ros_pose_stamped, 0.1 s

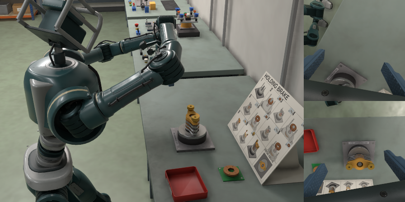R 417 6 313, 0 0 -100, 0 100 0, 110. L 497 270 169, -6 -20 -98, 98 20 -10, 110. Base. Camera -27 -1226 883, 27 85 -46, 95 -31 -1
right_pose: {position: {x: 0.4165, y: 0.0060, z: 0.3127}, orientation: {x: 0.000, y: 1.000, z: 0.000, w: 0.000}}
right_gripper: {position: 0.1100}
left_pose: {position: {x: 0.4974, y: 0.2704, z: 0.1693}, orientation: {x: 0.627, y: 0.772, z: -0.097, w: 0.042}}
left_gripper: {position: 0.1100}
base: {forward: 0.0000, left: 0.0000, turn_left: 0.000}

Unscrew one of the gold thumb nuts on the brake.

right_pose: {position: {x: 0.4164, y: 0.0060, z: 0.3129}, orientation: {x: 0.000, y: 1.000, z: 0.000, w: 0.000}}
left_pose: {position: {x: 0.5163, y: 0.2380, z: 0.1725}, orientation: {x: 0.695, y: 0.716, z: -0.049, w: 0.028}}
base: {forward: -0.0001, left: -0.0001, turn_left: 0.000}
